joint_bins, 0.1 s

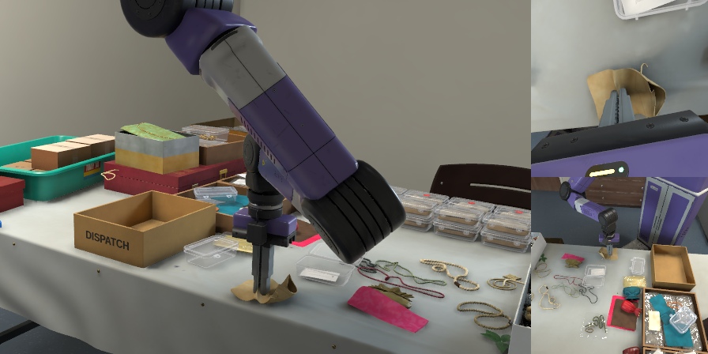R joints 50 51 -129 136 -143 97 46, 495 143 14, 1 0 -100, 78 -62 1, 3. Torso joints 456. Camera 212 -855 474, 26 94 -23, 97 -26 5

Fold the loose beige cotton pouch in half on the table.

128 128 128 129 128 129 129 9 128
